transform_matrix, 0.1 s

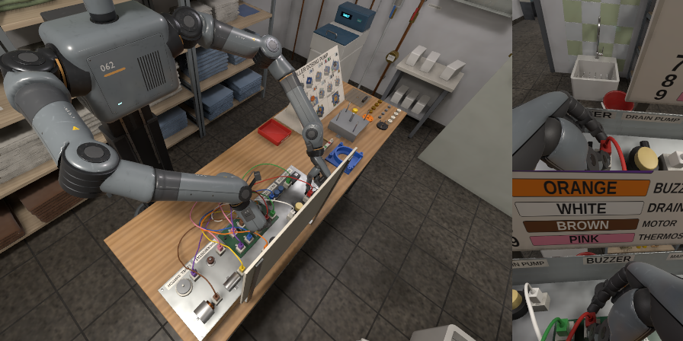R 601 71 71, 3 53 -85, 90 -39 -21, 2, tips 13 33 123, 24 57 124, 6 45 63, -14 43 56. L 654 291 71, 4 -61 -79, -92 -32 20, 1, tips 17 -34 123, 25 -59 125, 6 -45 63, -14 -43 56. Base. Camera 791 -278 858, -36 49 -79, 75 66 8
right matrix: 0.443 0.896 0.032 0.601 0.751 -0.391 0.532 0.071 0.489 -0.212 -0.846 0.071; gripper: 0.002; thumb: 0.013 0.033 0.123; index: 0.024 0.057 0.124; middle: 0.006 0.045 0.063; ring: -0.014 0.043 0.056
left matrix: 0.381 -0.924 0.037 0.654 -0.725 -0.324 -0.608 0.291 0.574 0.204 -0.793 0.071; gripper: 0.001; thumb: 0.017 -0.034 0.123; index: 0.025 -0.059 0.125; middle: 0.006 -0.045 0.063; ring: -0.014 -0.043 0.056
base: 0.000 0.000 0.000

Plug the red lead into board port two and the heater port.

right matrix: 0.459 0.888 0.023 0.601 0.746 -0.400 0.533 0.072 0.482 -0.228 -0.846 0.067; gripper: 0.000; thumb: 0.019 0.053 0.116; index: 0.023 0.039 0.115; ring: -0.013 0.042 0.057
left matrix: 0.387 -0.921 0.037 0.654 -0.723 -0.328 -0.608 0.290 0.572 0.208 -0.793 0.065; gripper: 0.000; thumb: 0.022 -0.053 0.116; index: 0.023 -0.040 0.116; ring: -0.013 -0.043 0.057
